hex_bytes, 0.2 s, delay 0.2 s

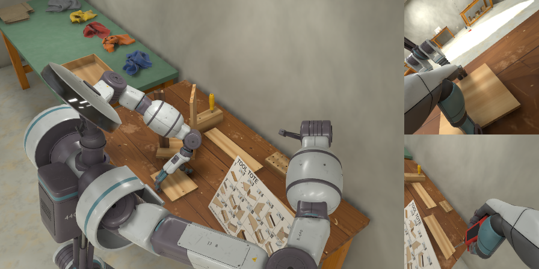R 357 996 991, 0 100 0, 50 0 87, 34, tips 7 29 151, 32 79 153, 7 88 154. L -158 1493 1358, 4 100 -5, 81 -1 58, 119, tips 21 38 136, 30 -153 137, 6 -154 138. Base. Camera 1500, -1 66 75, 100 1 0

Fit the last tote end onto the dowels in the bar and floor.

800800800800800800D6980A80C80180080080080080080080280380A800800800000800800800800800800800800800800800800
